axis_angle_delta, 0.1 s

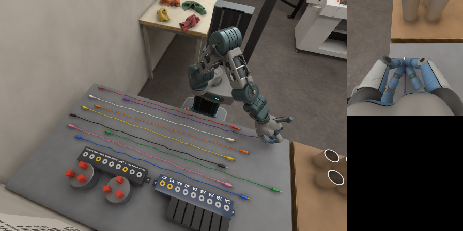R 374 427 54, -5 67 -74, 75 -46 -47, 9, tips 0 -13 157, 13 0 157, 0 15 158, -15 0 158. Base. Camera 929 117 806, -52 -22 -83, -42 91 2

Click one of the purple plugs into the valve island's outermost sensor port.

position: 0.1 -0.1 1.2; gripper: 0.0; thumb: 0.0 0.0 0.0; index: 0.0 0.0 0.0; middle: 0.0 -1.0 -0.4; ring: 1.0 0.0 -0.4
base: 0.0 0.0 0.0
